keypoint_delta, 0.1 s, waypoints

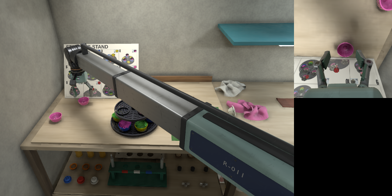R -349 583 938, 0 100 0, -100 0 -2, 73. Base. Camera 1456, -1 55 84, 100 3 0

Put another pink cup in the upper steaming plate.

R494514505500499502500499503 B500500500
